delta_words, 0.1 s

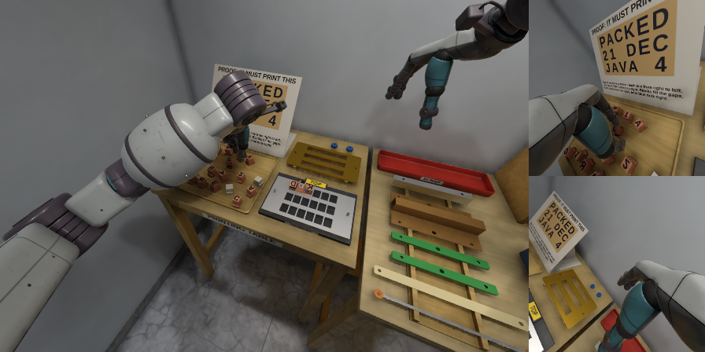R 343 232 458, 0 100 0, -5 0 100, 119, tips 21 -14 152, 30 130 154, 6 130 155. L -85 411 502, 1 100 -1, 49 -1 -87, 12, tips 22 -35 153, 23 -82 155, 8 -54 93. Base. Head -3 46. Camera 489, 0 72 70, 100 0 0

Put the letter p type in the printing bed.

R right 0t500500500 L left 38 up 1 away 22 tipaway 1 ccw 9 close 1t500500500i500500500m500500500 B500500500
